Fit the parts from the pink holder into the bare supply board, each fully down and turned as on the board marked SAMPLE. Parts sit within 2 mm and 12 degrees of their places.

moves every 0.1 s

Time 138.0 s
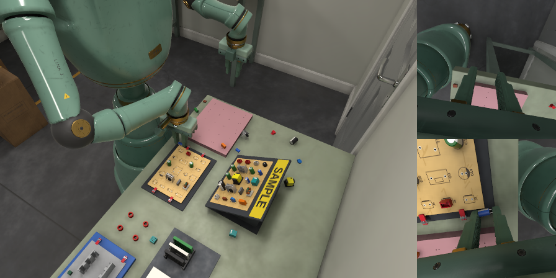C551 R480691400500600500410500543020e429618352 L528671466501600499586499449030e491627528

R501475501500501500500
R501481497500507500500
R501493493500514501500
R501499492501517501500
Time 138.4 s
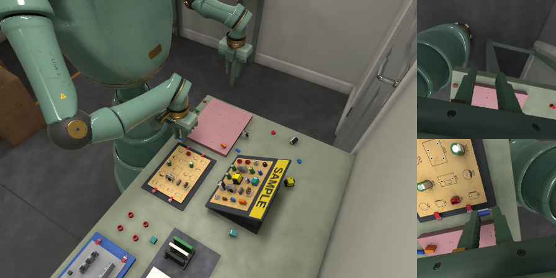C551 R481685398499600500417499555020e429616350 L528671466501600499586499449030e491627528

R501501492501517500500
R501501492500516500500
R501500492500516500500
R502500492500517500500
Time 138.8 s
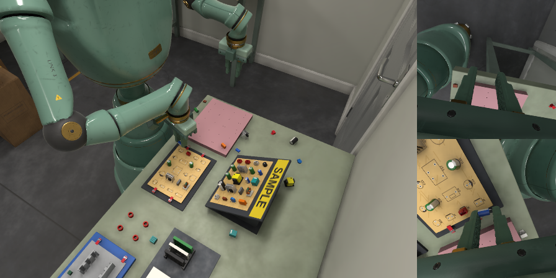C551 R481685395500600501433499575020e427616349 L528671466501600499586499449030e491627528

R502500492500517500500
R501500492500516500500
R501500491500516500500
R501500492501517500500
